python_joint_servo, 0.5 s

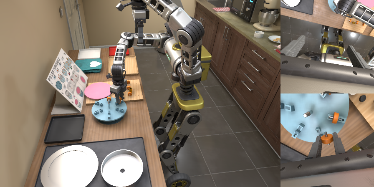R joints 98 -3 -103 78 -79 79 -66, 416 86 122, -1 0 -100, -58 -81 1, 29. L joints 167 24 -122 75 -27 115 -134, 306 152 548, 0 0 -100, 0 -100 0, 110. Torso joints 444. Base. Camera 419 1091 921, -10 -79 -60, -99 13 0
right.servo_j([1.712, -0.052, -1.802, 1.359, -1.372, 1.374, -1.145])
right.gripper.move(0.029)
left.servo_j([2.909, 0.416, -2.128, 1.314, -0.463, 2.015, -2.337])
left.gripper.move(0.110)
torso.move(0.444)
base.move(0.000, 0.000, 0.000)

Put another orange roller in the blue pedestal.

right.servo_j([1.634, -0.158, -1.834, 1.204, -1.413, 1.345, -1.278])
right.gripper.move(0.024)
left.servo_j([2.909, 0.418, -2.128, 1.315, -0.463, 2.015, -2.338])
